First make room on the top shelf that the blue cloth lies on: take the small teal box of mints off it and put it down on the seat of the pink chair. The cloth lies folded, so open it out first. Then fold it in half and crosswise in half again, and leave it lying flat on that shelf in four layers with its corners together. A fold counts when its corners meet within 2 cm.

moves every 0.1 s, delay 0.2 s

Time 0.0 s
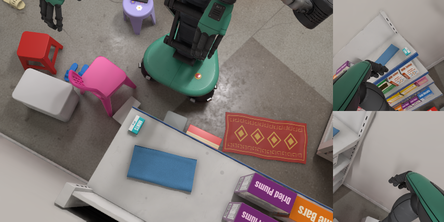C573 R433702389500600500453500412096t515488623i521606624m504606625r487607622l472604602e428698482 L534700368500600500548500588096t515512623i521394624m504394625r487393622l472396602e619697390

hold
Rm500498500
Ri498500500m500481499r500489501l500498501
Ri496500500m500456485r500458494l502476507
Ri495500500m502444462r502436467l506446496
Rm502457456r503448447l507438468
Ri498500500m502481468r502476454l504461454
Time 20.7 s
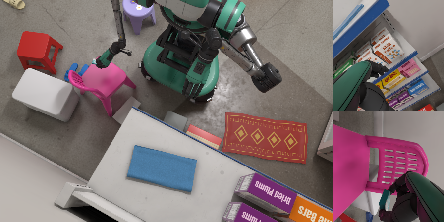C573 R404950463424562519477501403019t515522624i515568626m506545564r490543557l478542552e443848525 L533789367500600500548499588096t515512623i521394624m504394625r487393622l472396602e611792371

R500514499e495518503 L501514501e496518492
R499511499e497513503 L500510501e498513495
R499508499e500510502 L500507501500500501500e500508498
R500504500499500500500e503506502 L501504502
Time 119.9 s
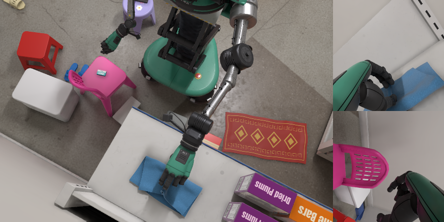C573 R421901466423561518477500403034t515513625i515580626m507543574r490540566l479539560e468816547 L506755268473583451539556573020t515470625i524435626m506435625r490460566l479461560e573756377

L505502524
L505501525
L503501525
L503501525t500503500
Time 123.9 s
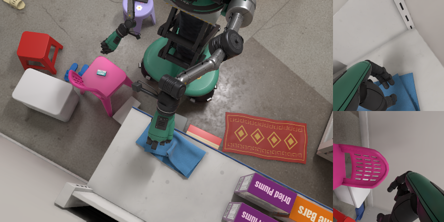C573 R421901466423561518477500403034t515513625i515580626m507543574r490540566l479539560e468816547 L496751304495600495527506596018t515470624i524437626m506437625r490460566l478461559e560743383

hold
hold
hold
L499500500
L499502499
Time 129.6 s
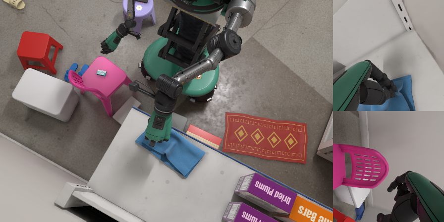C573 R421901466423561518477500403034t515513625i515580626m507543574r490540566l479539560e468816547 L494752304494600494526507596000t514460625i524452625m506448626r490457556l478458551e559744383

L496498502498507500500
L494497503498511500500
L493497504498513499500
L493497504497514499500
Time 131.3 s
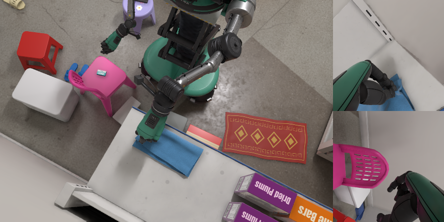C573 R421901466423561518477500403034t515513625i515580626m507543574r490540566l479539560e468816547 L488754306494599491554511583000t514460625i524452625m506448626r490457556l478458551e559747382

hold
hold
Lt505465483i495514493m498516490r499500501l500500501
Lt503482492i499500499m500505495r500501504
Lt501503498i501489500m500492498r500502508l501502505
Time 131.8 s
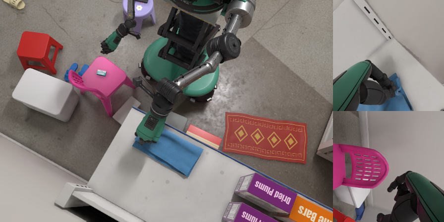C573 R421901466423561518477500403034t515513625i515580626m507543574r490540566l479539560e468816547 L488755306495599491554510584000t514460625i524452625m506448626r490457556l478458551e559747383

Lt500511499i499484501m499489499r500501506l501503507
Lt500514499i500484500m499489500r500501503
Li499491500r500500502l500501504
Lt500504500i499498499m500498500r500500502
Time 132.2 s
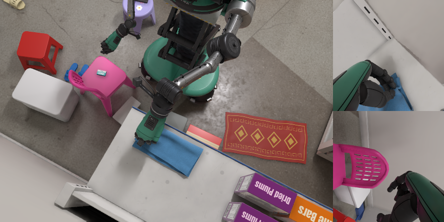C573 R421901466423561518477500403034t515513625i515580626m507543574r490540566l479539560e468816547 L488755306495599491554510584010t515464624i525440626m507439625r490459563l479461557e559747383

Li499502500r500500502
Lt500499501r500500502
Lr500501501
hold
hold
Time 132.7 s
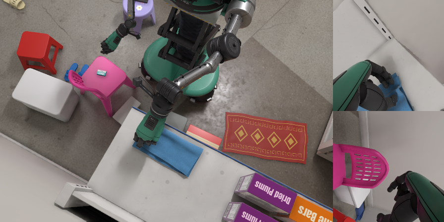C573 R421901466423561518477500403034t515513625i515580626m507543574r490540566l479539560e468816547 L488755306495599491554510584021t515471624i524436625m507435625r490459565l479461559e559747383

L501496501498500501500
L501489501495499503500
L503486500493499505500
L504486499491500506500
L507490496488500507500
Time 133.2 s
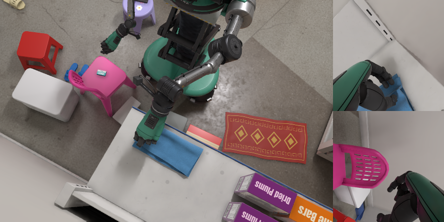C573 R421901466423561518477500403034t515513625i515580626m507543574r490540566l479539560e468816547 L488753306493599488553514584020t515471625i524436626m507435625r490460566l479461559e561748381

L509496495487499508500e532521489
L511500494486499509500
L512501493486500509500
L512501493487500509500
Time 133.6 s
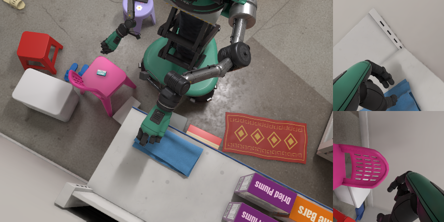C573 R421901466423561518477500403034t515513625i515580626m507543574r490540566l479539560e468816547 L491749303482593469549536579020t515471625i524436626m507435625r490460566l479461559e576758376

L510501494488500508500
L508501495490500506500
L506501496492499505500
L504501497495499503500
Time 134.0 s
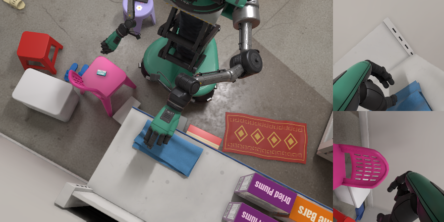C573 R421901466423561518477500403034t515513625i515580626m507543574r490540566l479539560e468816547 L495749300472584454544554572020t515471625i524436626m507435625r490460566l479461559e584765375

L502500499498500501500
hold
hold
hold
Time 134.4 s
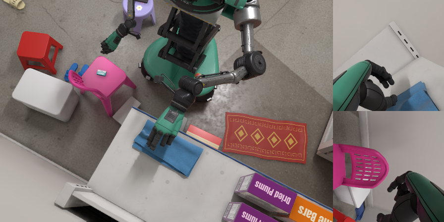C573 R421901466423561518477500403034t515513625i515580626m507543574r490540566l479539560e468816547 L496749298468578447541562567020t515471625i524436626m507435625r490460566l479461559e588768375

L498500501503500499500
L496500503507500497500
L494500506510500494500
L492501507512500492500
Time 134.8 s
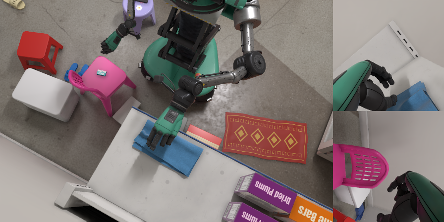C573 R421901466423561518477500403034t515513625i515580626m507543574r490540566l479539560e468816547 L496749299469580449541559569020t515471625i524436626m507435625r490460566l479461559e587768375

L492500507513499492500
L492500508514499492500
L492500508515500491500
L491500508515500491500
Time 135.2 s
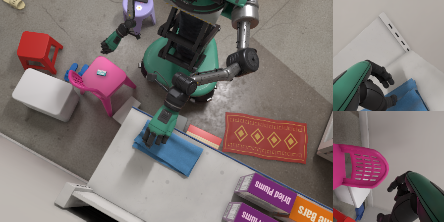C573 R421901466423561518477500403034t515513625i515580626m507543574r490540566l479539560e468816547 L493750302479591465546541578020t515471625i524436626m507435625r490460566l479461559e579761375

L492500507514499492500
L493500506512499493500
L494500505509500494500
L496500504506500496500
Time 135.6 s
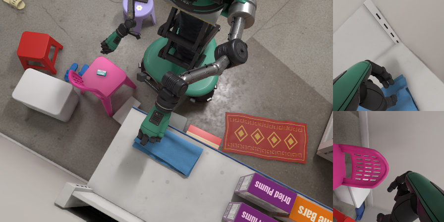C573 R421901466423561518477500403034t515513625i515580626m507543574r490540566l479539560e468816547 L490750306491598486550517585020t515471625i524436626m507435625r490460566l479461559e566751379

L499500502503500498500
hold
hold
hold
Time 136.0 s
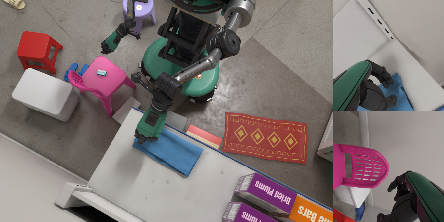C573 R421901466423561518477500403034t515513625i515580626m507543574r490540566l479539560e468816547 L489751308496600493551508586020t515471625i524436626m507435625r490460566l479461559e558744384

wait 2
L499502500
L499504499
L499505498501500499500
L499505498
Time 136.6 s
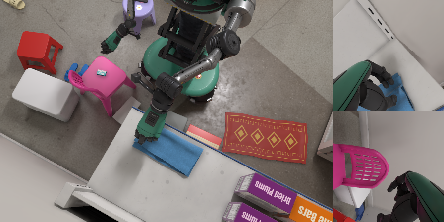C573 R421901466423561518477500403034t515513625i515580626m507543574r490540566l479539560e468816547 L489751308496600493551508586020t515471625i524436626m507435625r490460566l479461559e558744384

L498505499500501500500
L499505499500501500500
L499505498
L499505499
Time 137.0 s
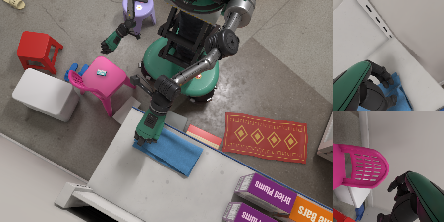C573 R421901466423561518477500403034t515513625i515580626m507543574r490540566l479539560e468816547 L488753307496600494551507586020t515471625i524436626m507435625r490460566l479461559e557744384

L499505500
L500505500
L500506500
L501506500
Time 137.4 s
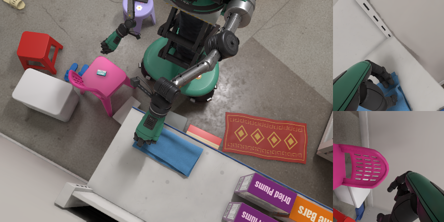C573 R421901466423561518477500403034t515513625i515580626m507543574r490540566l479539560e468816547 L488756307496600494551507585020t515471625i524436626m507435625r490460566l479461559e557746384

L501505500
L500499500
hold
hold
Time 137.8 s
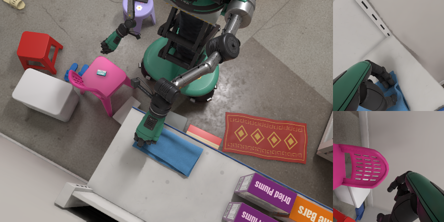C573 R421901466423561518477500403034t515513625i515580626m507543574r490540566l479539560e468816547 L488757307496600494551507585019t515470624i524436626m507435625r490460566l479461559e558748383

hold
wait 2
Lt500495500i500505500m500504501
hold
Lt500495500i500506500m500505500
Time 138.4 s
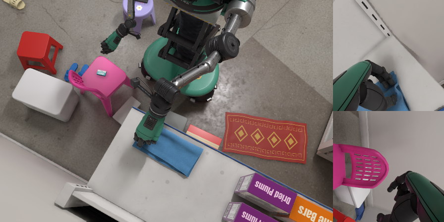C573 R421901466423561518477500403034t515513625i515580626m507543574r490540566l479539560e468816547 L488757307496600494551507585020t515470625i524436626m507435625r490460566l479461559e558747383

Lt500495500i500506500m500506500
Lt500495500i500506500m500506500
Lt500495500i500506500m500506500
Lt500494499i500507499m500506499
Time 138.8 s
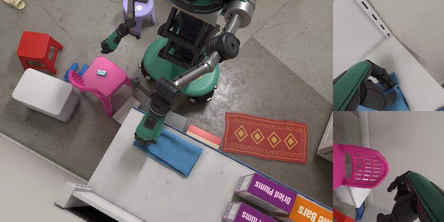C573 R421901466423561518477500403034t515513625i515580626m507543574r490540566l479539560e468816547 L488757307496600494551507585008t515465625i524443626m507442626r490460566l479461559e558747383

Lt500493499i500508499m500507499
L500501500t500493499i499508498m500507499
Lt500496499i499503499m499507499
Lt500489497i498506498m499505497
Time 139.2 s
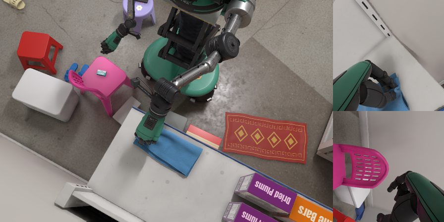C573 R421901466423561518477500403034t515513625i515580626m507543574r490540566l479539560e468816547 L488757307496600494551507585002t515464626i525447626m507447626r490460566l479461559e558747383

Lt502475491i496512496m498511494r500500498l500499498
L500500499t504463483i494518492m498516490r500500497l501500497
Lt505460480i493520491m498519489l501499497
L500500500r500500497l501499497
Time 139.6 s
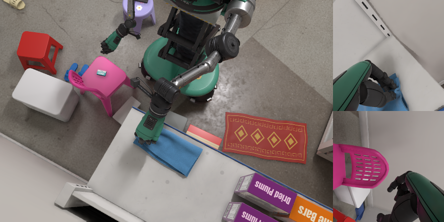C573 R421901466423561518477500403034t515513625i515580626m507543574r490540566l479539560e468816547 L488757307496600494551507585000t515463626i525448626m506448626r490460565l478461558e558747383

Lm498518489r500500497
Lt505460480m498518489l500500498
Lr500500497l500500498
Ll500500498
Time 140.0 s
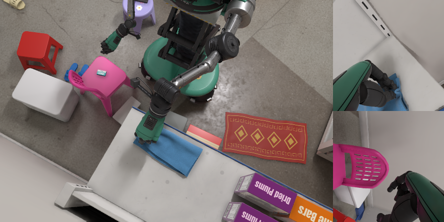C573 R421901466423561518477500403034t515513625i515580626m507543574r490540566l479539560e468816547 L488757307496600494551507585000t515463626i525450626m507449626r490460561l479460555e557747383

L500498500r500499497l500499498
L500494499498500501500l500499498
L500490499497501502500m497519489
L500489499497501502500r499499499l500499499
L499490499
